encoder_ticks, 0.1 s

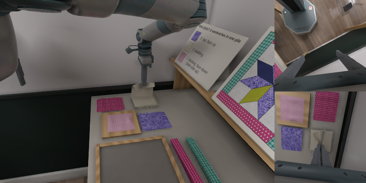R joints 77 42 -106 77 -95 64 -70, 663 -342 125, 0 -1 -100, 95 31 0, 4. L joints 25 43 -34 128 55 -114 54, 443 276 193, 0 0 -100, 0 100 0, 128. Torso joints 862. Base. Camera -222 -438 598, 85 13 -51, 15 -99 1
2929,2522,842,2928,969,2781,1251,4,2334,2534,1659,3499,2672,749,2666,128,862,0,0,2048

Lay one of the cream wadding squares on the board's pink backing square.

2939,2521,846,2927,977,2795,1248,5,2334,2534,1659,3499,2672,749,2666,128,862,0,0,2048
